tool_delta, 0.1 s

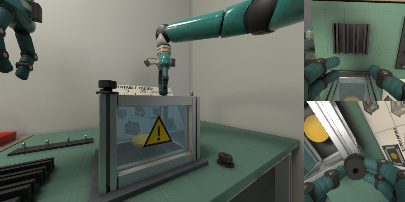R 50 -43 421, 0 100 0, 1 0 100, 23, tips 0 -19 145, 12 21 146, -12 19 146. L -267 -63 191, 0 100 0, -42 0 91, 43, tips 0 31 145, 12 -30 146, -12 -30 146. Base. Head -17 0. Camera 174, 0 0 100, 100 0 0

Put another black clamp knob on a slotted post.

R501499500500500544485t500513495i500490497m500490496 L500500500500500500501t500501500i500501500m500501500 B500500500 E501500
